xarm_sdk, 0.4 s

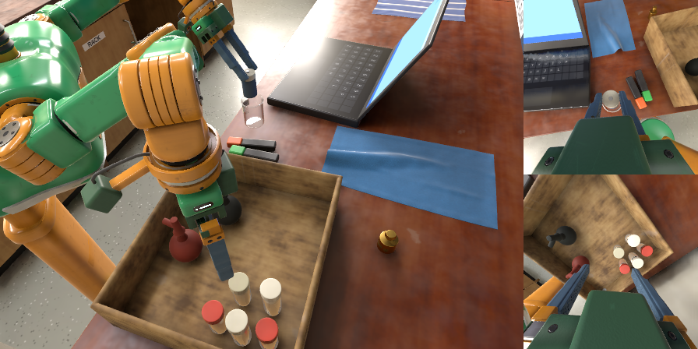R 261 -374 174, 0 0 -100, 0 -100 0, 80. L 453 22 147, 39 -46 -80, -76 -64 0, 31. Camera 257 -608 549, 20 63 -75, 92 -38 -7
right.set_servo_cartesian([260.6, -373.7, 173.7, -179.9, 0.1, 0.0])
right.set_gripper_position(850)
left.set_servo_cartesian([453.1, 21.9, 146.8, -179.8, -37.2, -50.0])
left.set_gripper_position(327)

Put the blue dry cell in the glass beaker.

right.set_servo_cartesian([260.4, -374.0, 173.7, -180.0, 0.1, 0.0])
left.set_servo_cartesian([453.4, 20.9, 135.7, -180.0, -37.2, -49.9])
left.set_gripper_position(225)
